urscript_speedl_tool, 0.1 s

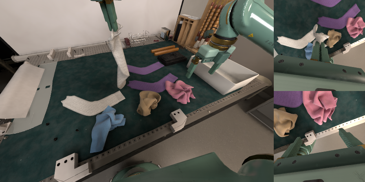R 288 264 330, 0 100 0, 97 0 23, 110. L -79 92 360, 6 97 23, 96 0 -29, 3. Base. Camera 1291, 0 76 65, 100 0 0

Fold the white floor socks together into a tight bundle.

speedl(in_tool([0.000, 0.000, 0.000, 0.00, 0.00, 0.00]), a=5) # right
rq_move(0) # right
speedl(in_tool([-0.003, 0.030, 0.022, -0.03, -0.01, 0.31]), a=5) # left
rq_move(255) # left
set_base([0.000, 0.000, 0.00])
